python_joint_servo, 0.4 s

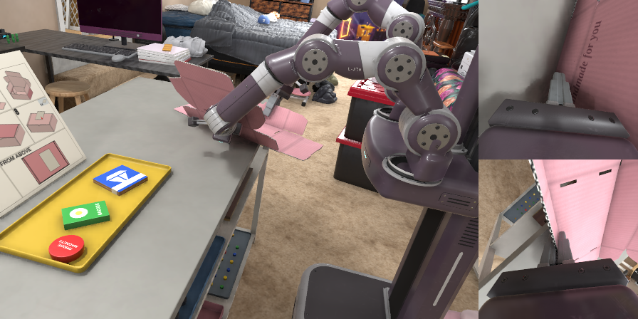R joints 16 16 34 98 53 30 -40, 475 -213 840, 30 33 -89, 31 85 42, 7. L joints 1 39 43 57 -106 -64 -50, 555 7 843, 12 -86 -49, -5 -50 86, 0. Torso joints 602. Base. Camera 287 980 1283, 20 -86 -47, -96 -27 10
right.servo_j([0.276, 0.281, 0.594, 1.712, 0.932, 0.528, -0.700])
right.gripper.move(0.007)
left.servo_j([0.023, 0.684, 0.749, 0.989, -1.852, -1.118, -0.876])
left.gripper.move(0.000)
torso.move(0.602)
base.move(0.000, 0.000, 0.000)

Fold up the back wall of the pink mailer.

right.servo_j([0.277, 0.282, 0.593, 1.713, 0.931, 0.529, -0.698])
right.gripper.move(0.000)
left.servo_j([0.024, 0.762, 0.759, 0.935, -1.731, -1.248, -0.966])
